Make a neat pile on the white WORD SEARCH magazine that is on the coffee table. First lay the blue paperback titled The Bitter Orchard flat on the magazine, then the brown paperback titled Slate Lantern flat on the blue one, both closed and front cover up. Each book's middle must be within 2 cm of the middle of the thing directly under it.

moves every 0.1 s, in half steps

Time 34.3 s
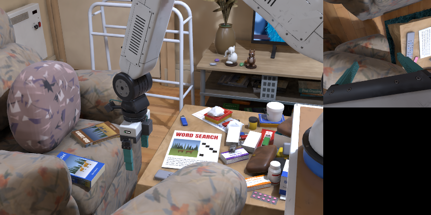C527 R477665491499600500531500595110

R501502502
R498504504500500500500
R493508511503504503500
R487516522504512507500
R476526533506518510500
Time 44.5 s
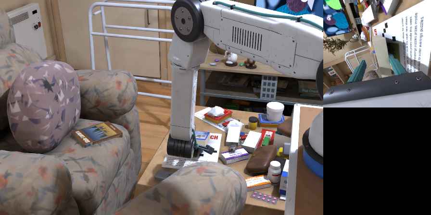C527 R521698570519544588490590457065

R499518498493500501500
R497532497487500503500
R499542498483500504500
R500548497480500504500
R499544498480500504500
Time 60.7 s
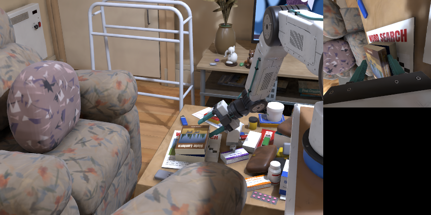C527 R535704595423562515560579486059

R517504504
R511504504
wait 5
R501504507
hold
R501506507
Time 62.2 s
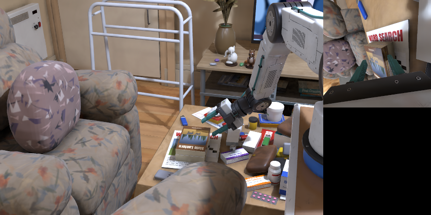C527 R539702594423562515560579486069

R515448503
R514430501500500500520
R510416502
R508412504498498501515
R507422505
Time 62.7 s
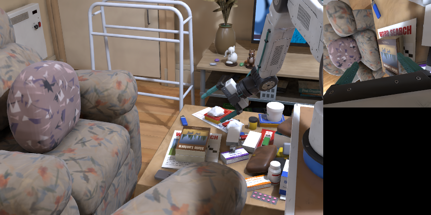C527 R542679594423562515560579486110

R504442505
R501470504500500500500
R501494504
hold
hold
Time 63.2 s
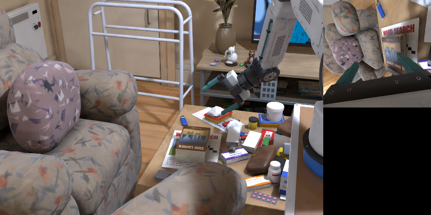C527 R542673593423562515560579486110

hold
hold
hold
hold
hold
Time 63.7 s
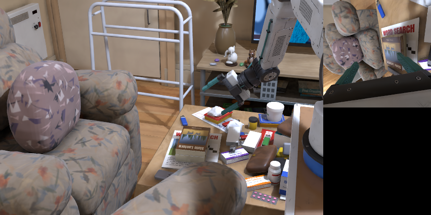C527 R542673593423562515560579486110

done
